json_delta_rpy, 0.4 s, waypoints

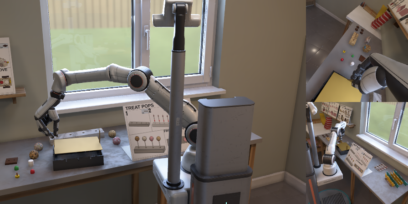R 424 652 161, 1 -25 -97, 2 97 -25, 0, tips 22 56 176, 36 72 178, 10 74 177, -14 61 80, -31 59 72. Base. Camera -1197 548 832, 92 -24 -30, -25 -97 2

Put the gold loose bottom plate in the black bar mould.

{"arm": {"position": {"x": -7.7, "y": 2.3, "z": -1.6}, "rotation": {"roll": -0.5, "pitch": 0.1, "yaw": -0.5}, "thumb": {"thumb_x": 7.4, "thumb_y": 39.9, "thumb_z": -19.0}, "index": {"index_x": -6.1, "index_y": -16.4, "index_z": -7.7}, "middle": {"middle_x": -2.7, "middle_y": -15.5, "middle_z": -7.7}, "ring": {"ring_x": -0.4, "ring_y": -0.3, "ring_z": -0.5}, "little": {"little_x": 0.6, "little_y": 0.0, "little_z": -0.1}}}
